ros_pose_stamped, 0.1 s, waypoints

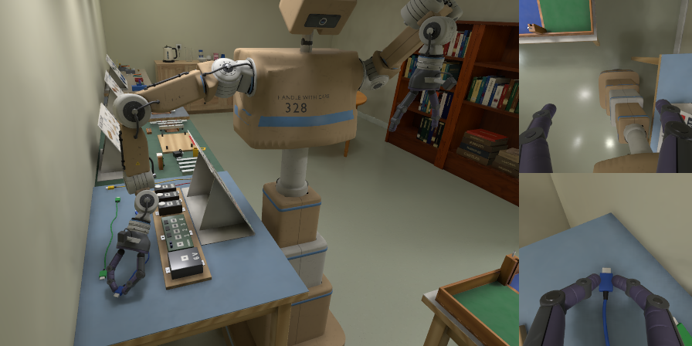R 292 -646 33, 59 -39 -70, -55 -83 0, 13, tips 0 -14 146, 0 16 146. L 380 152 450, 0 0 -100, 0 -100 0, 126, tips 0 75 146, 0 -74 147. Base. Camera 1049 -574 705, -84 34 -43, 36 93 4
right_pose: {position: {x: 0.2916, y: -0.6461, z: 0.0329}, orientation: {x: 0.884, y: -0.268, z: 0.368, w: 0.110}}
right_gripper: {position: 0.0133}
right_thumb: {thumb_x: 0.0000, thumb_y: -0.0143, thumb_z: 0.1463}
right_index: {index_x: 0.0000, index_y: 0.0156, index_z: 0.1464}
left_pose: {position: {x: 0.3804, y: 0.1520, z: 0.4501}, orientation: {x: -1.000, y: 0.000, z: 0.001, w: 0.001}}
left_gripper: {position: 0.1261}
left_thumb: {thumb_x: 0.0000, thumb_y: 0.0746, thumb_z: 0.1460}
left_index: {index_x: 0.0000, index_y: -0.0741, index_z: 0.1465}
base: {forward: 0.0000, left: 0.0000, turn_left: 0.000}

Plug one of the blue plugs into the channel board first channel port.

right_pose: {position: {x: 0.2834, y: -0.6350, z: 0.0492}, orientation: {x: 0.882, y: -0.347, z: 0.298, w: 0.114}}
right_gripper: {position: 0.0000}
right_thumb: {thumb_x: 0.0000, thumb_y: -0.0071, thumb_z: 0.1437}
right_index: {index_x: 0.0000, index_y: 0.0046, index_z: 0.1424}
left_pose: {position: {x: 0.3803, y: 0.1516, z: 0.4502}, orientation: {x: -1.000, y: 0.000, z: 0.000, w: 0.000}}
base: {forward: 0.0000, left: 0.0000, turn_left: -0.001}
